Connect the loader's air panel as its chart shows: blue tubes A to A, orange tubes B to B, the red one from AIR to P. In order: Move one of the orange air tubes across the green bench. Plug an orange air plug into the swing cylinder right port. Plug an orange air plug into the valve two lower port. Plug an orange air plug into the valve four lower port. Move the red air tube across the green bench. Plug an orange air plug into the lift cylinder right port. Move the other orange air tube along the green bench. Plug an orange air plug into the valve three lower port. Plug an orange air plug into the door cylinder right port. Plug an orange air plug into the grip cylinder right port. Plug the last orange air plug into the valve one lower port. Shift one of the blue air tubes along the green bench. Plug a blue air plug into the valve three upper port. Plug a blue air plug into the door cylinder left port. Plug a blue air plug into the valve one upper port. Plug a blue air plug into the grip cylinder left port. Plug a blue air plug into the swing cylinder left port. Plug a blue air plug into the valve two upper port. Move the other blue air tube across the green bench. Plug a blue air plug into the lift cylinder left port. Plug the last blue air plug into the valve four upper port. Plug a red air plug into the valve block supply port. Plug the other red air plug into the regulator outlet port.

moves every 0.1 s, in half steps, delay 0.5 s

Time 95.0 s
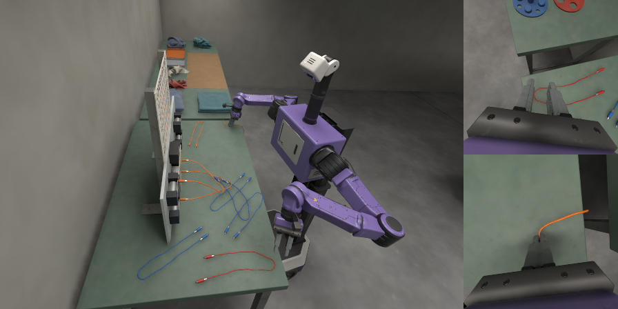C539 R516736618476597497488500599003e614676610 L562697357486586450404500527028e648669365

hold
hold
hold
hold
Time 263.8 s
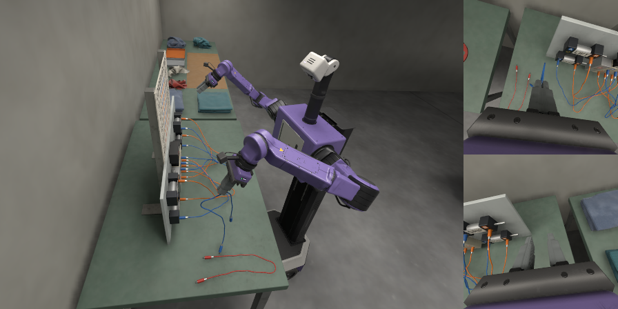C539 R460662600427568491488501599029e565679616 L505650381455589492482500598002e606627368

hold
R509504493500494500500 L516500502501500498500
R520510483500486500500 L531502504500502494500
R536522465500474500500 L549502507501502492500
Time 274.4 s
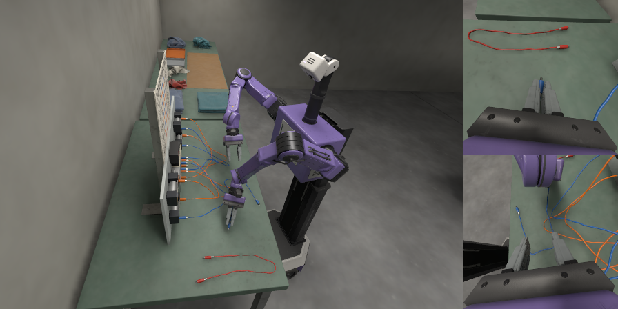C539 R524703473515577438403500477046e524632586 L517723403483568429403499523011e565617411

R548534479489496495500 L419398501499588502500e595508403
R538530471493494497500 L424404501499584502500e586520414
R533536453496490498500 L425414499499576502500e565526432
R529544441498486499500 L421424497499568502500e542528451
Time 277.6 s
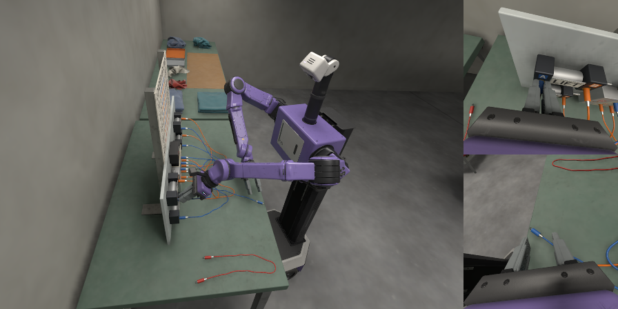C539 R548725447529568432408500460046e515627541 L467683399427568491488500599011e583620383

R513516479500460500500e448694578 L512488503
R518522477500442500500 L522472505
R529524473499432497500 L539460505
R535524469499430497500 L553454503
R529526473499444497500 L560468497
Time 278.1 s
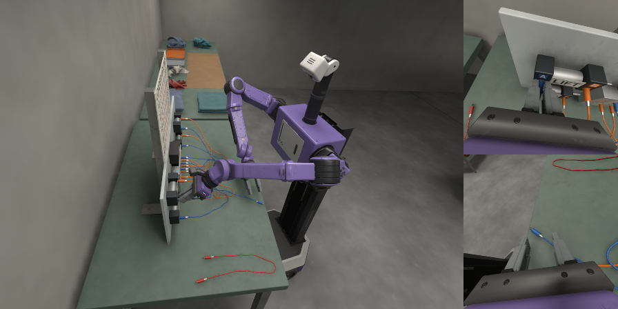C539 R550725446531568433409500458031e511636547 L467683399427568491488500599029e583620383

R520528483498462499500 L557488487
R509522493498480499500 L548508479
R503514499498490499470 L541520469e542518468
R500506500 L541532454500498500500
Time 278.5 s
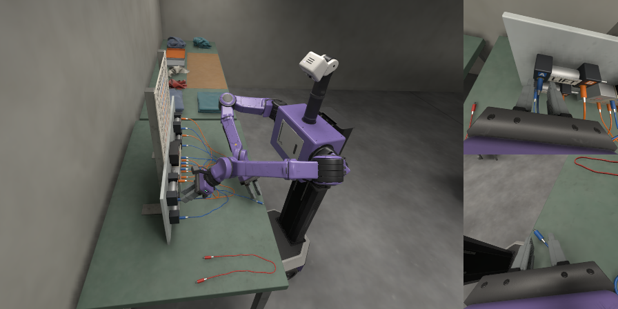C539 R553729442549568446426500433031e507661548 L471679400427568491488500599029e588617382

L545542439499498502517
L555564425
R501500498 L560586419
R500486500 L563604422500498500500e558572449
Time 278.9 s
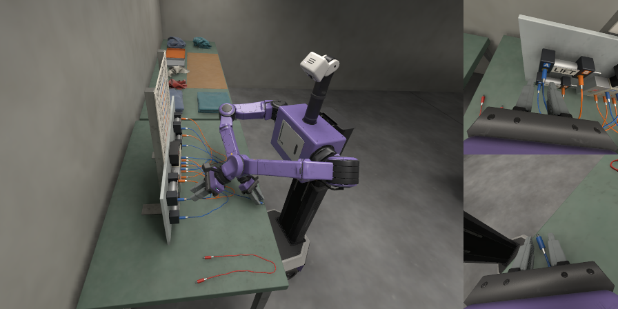C539 R557733439561567458442501418031e508668542 L480677397427568491487500599029e596617378

R500468500502502501500 L560610430e552578453
R491446507500508500500 L550602447
R481434514500516500500 L540588461501498498500
R469438522500524500500 L531574474
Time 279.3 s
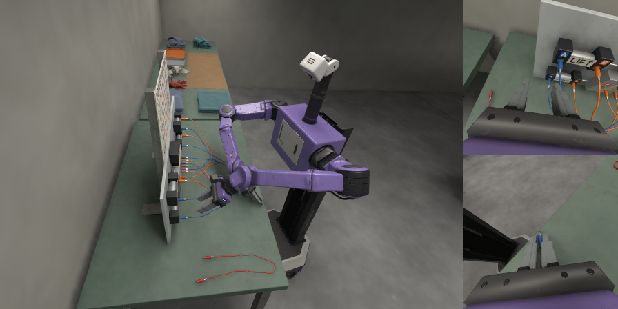C539 R557733439561567458443500418011e508668542 L488684387426567490487500599046e605623370

R461448525500530500500 L526568479
R459458524501530503500 L526574474
R463464521505528504500 L528580469
R465466520507526505500 L525578471
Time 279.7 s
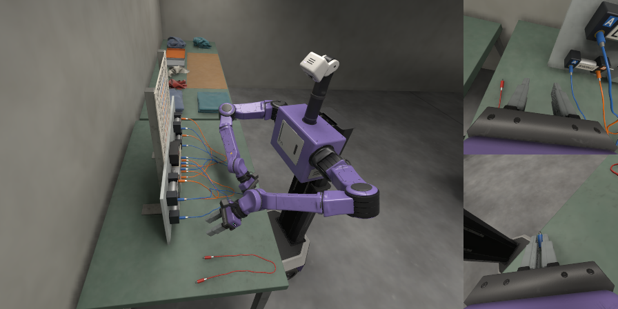C539 R556728439560567457441501419011e508663545 L497702376427567489486500599046e612635364

R469466517507526505500e508446527 L519568480
R477474514505518504500 L510544491
hold
hold
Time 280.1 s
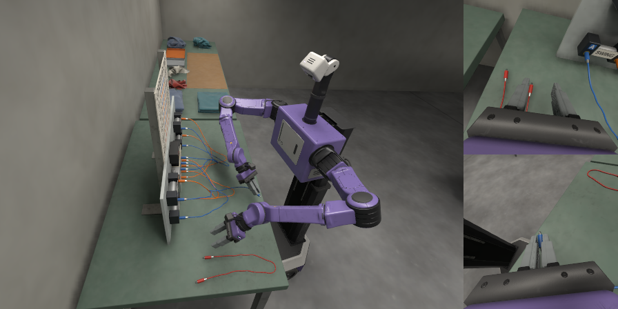C539 R549719443552568448429500430011e508656555 L501714372427568489485500599046e614641361

hold
hold
R480486511504516502500 L501500498
R457472525505532504500
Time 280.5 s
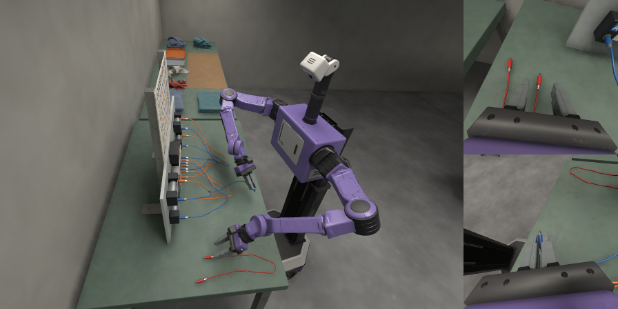C539 R544714446543571444420500439011e509649559 L504724368427568489485500599046e615646360

R426454543508552506500
R405444556510564506500 L500498500
R383436566513576505500
R369434575512584503500e565416584
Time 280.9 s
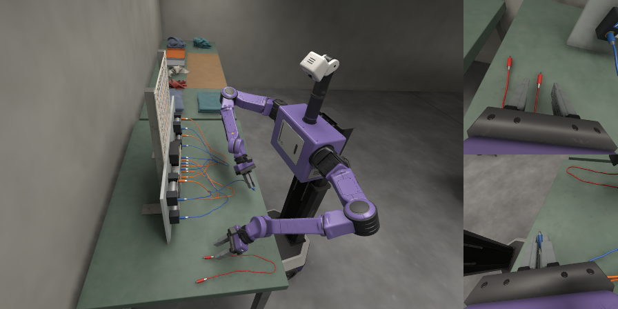C539 R544714446542571444420500440011e509648559 L504725368427568489485500599046e615646360

R361440578508590501500
R360452580504592500500
R360466580500594500500 L500500500
R365476580497594503500
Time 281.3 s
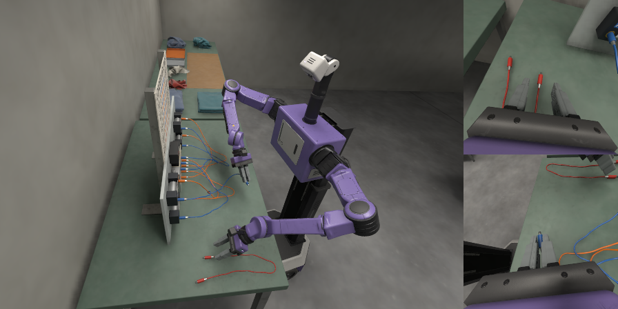C539 R531707454523575438406500466011e515636571 L504725368427568489485500599046e615646360

R372486578493594506500
R384490575491594507500
R399494570490590509500
R415494564491584511500
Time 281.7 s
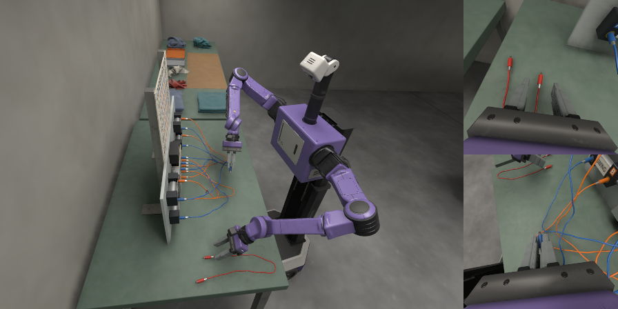C539 R508698467491578438401501515011e525627583 L504724368427568489485500599046e615646360

R434494555494570510500
R450494542496558509500
R467498532496546509500
R478502526496536509500
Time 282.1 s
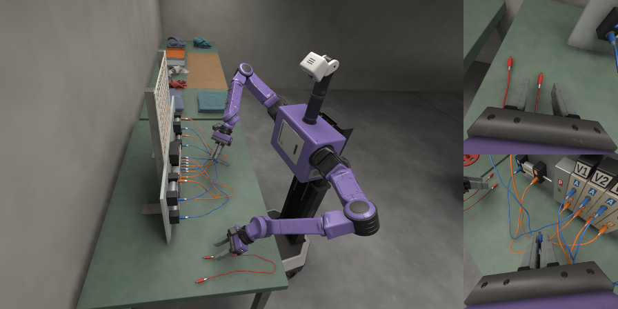C539 R487695481459575448422501562011e530624587 L504725368427568489485500599046e615646360

R483504521497532507500
R478504521500530506500
R461502525500534504500
R443504528501536503500
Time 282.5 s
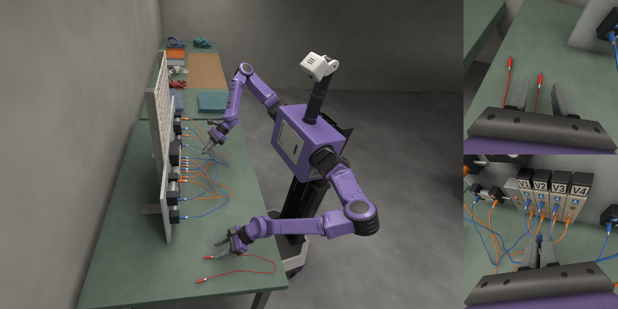C539 R477694491439571465451501587011e529623585 L504725368427568489485500599046e615646360

R429520524500534500500
R421536517500526500500
R432544508500518500500
R447540502
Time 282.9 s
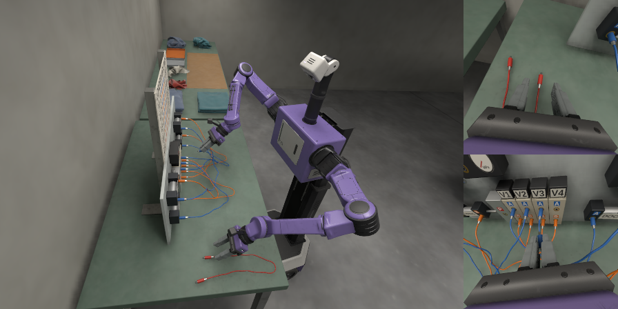C539 R474695495430568476468501595011e527622581 L504725368427568489485500599046e615646360

R470526500
hold
R497504501
hold
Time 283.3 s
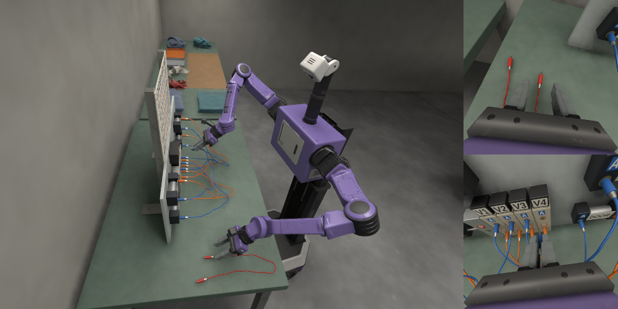C539 R462698499427568489486500599011e523623575 L504725368427568489485500599046e615646360

hold
R490500498
R482498497
R476496496
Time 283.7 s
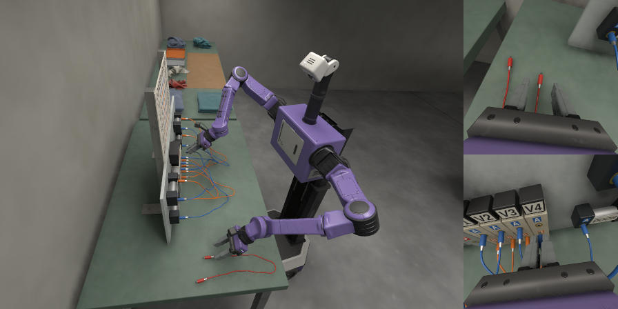C539 R457703499427567491488500599011e521625573 L504725368427568489485500599046e615646360

R477496497
R478498495
R478500495
R477500497
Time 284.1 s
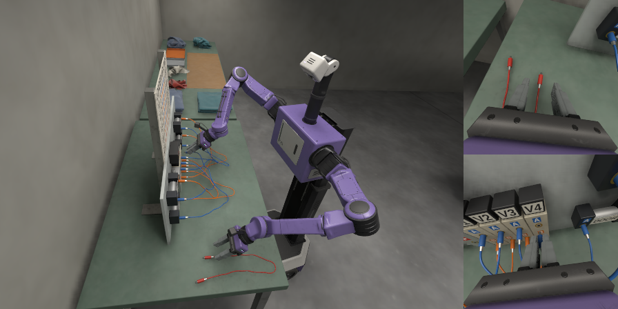C539 R456703499427567491488500599011e520626573 L504725368427568489485500599046e615646360

R473500497
L498502499501500498500
R479500498
R494500500
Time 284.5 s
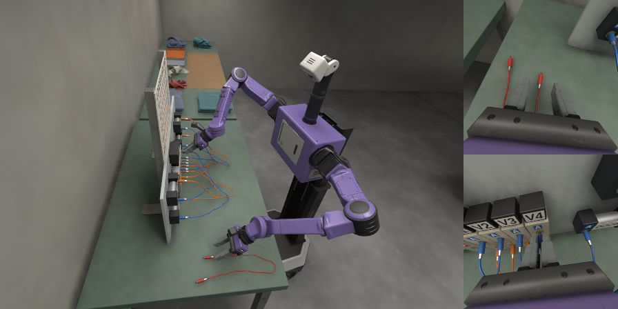C539 R453702498427568492489500599011e520626572 L504724368427568489485500599046e615646360

R504500502
R506500500
hold
hold
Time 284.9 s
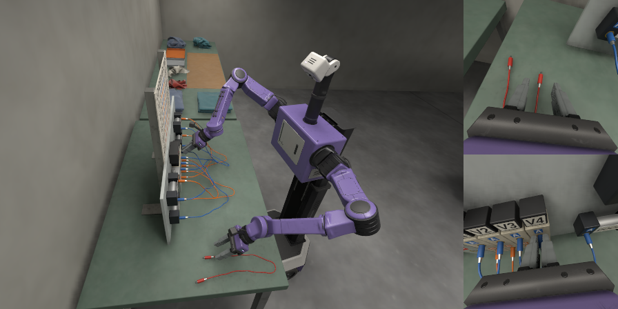C539 R451702498428568491488500599011e519627571 L505724368427568489485500599046e615646361

hold
R504498500500500500518 L488510497500500500483
R506496500 L474520495
R516484502 L464530493500502500500
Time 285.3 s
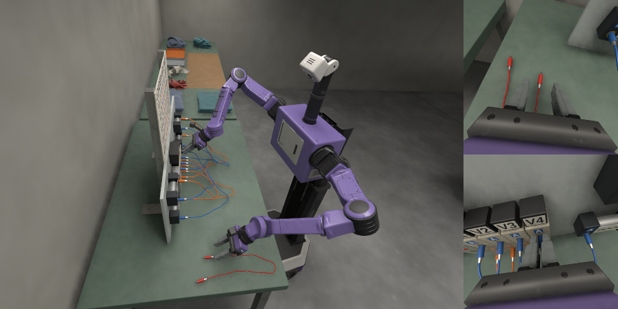C539 R451702498426567491489500599011e519626572 L504725368428568489485500599046e614646361

R526472505 L459536494
R541460506 L467538495
R553454507501498498500 L479534498
R553454507500492500500 L492524499
R548456505500486500500 L498512499499500502472
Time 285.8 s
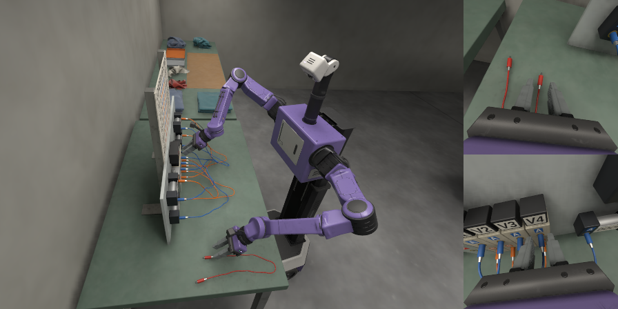C539 R452702498426567491488500599029e520626572 L503726368428568489485500599029e612646361

R535464504501480498500
R518470503502480496500 L502502501500502500500
R496480505501488492500 L500502500
R476486510503496488500 L500498500
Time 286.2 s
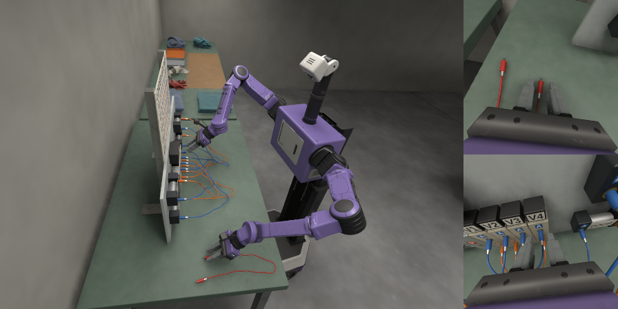C539 R458696499427567491488500599029e524622576 L497733367428568490486500599029e604649362

R462480514502502484500 L498482499
R455470520503502482500 L499460502
R461456521504496486500 L506434516501500498500
R471444518500488494500 L519418536500500494500e525440508
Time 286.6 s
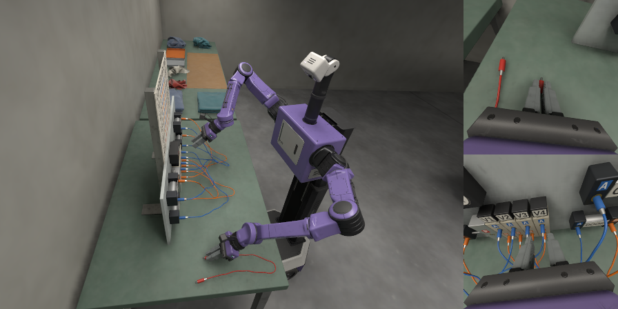C539 R464690500428568484478500598029e528622583 L497733367427568490487500599010e604649362

R486424514499474502500 L537414561500500489500
R496404509496460509500 L555418581502500486500
R514388504494444515500 L565424599503500482500
R530380500490430520500 L569428609503500482500
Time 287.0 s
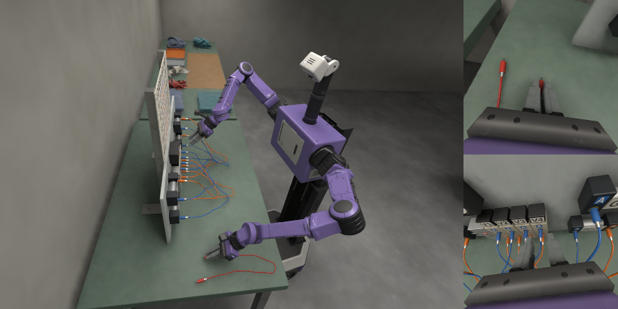C539 R458686502435574485478500598029e529622584 L496730367427568491487500599010e605645362

R548386494485420520500 L562432621501502481500e516438524
R558406490483416519500 L552436630502502484500
R563440483486416514500 L533442638501502487500
R563476479491420507500 L515446641
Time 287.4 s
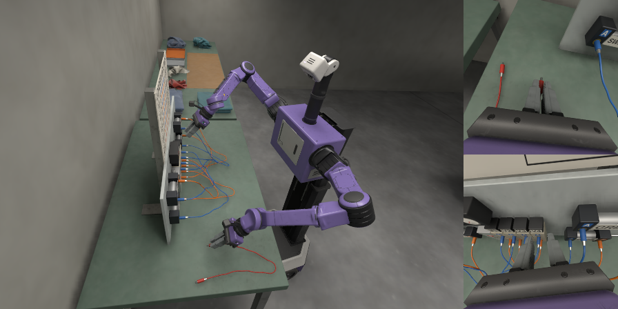C539 R455674504437574475463500593029e534624592 L502716377431572491487500599010e611635364

R555514477500428500500 L500452645500500494500e428420569
R545540480506438496500 L489456650e417424578
R535546484510452496500 L479464649501500498500e411434588
R524538489509464495500 L468470645501502503500e410444597
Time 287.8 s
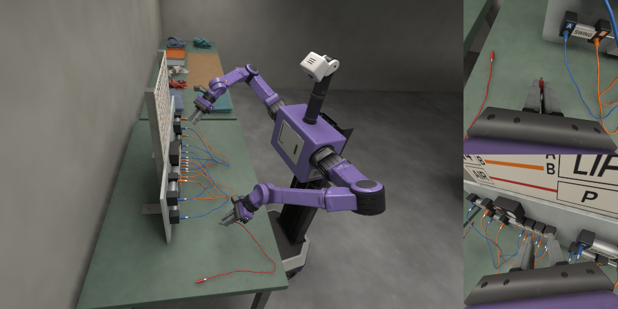C539 R463656502448565444427501568029e540634603 L512704396438578492487500599010e612625368

R516522494505478498500 L443480636501502507500e401462602
L416492623499502513500e395484601
R503504499 L384512601499502517500e384514595
L362530576498502521500e383540583
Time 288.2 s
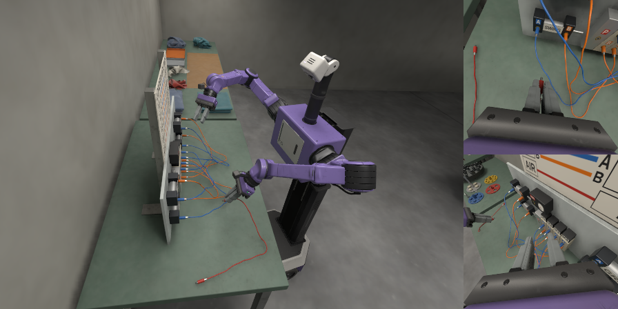C539 R472658497474564428406500535029e538637604 L512696420440580492487500599010e600611381

L360540554500502520500e393556568
L369546538499500519500e407564556
L386550524500500515500
L400554512499500513500
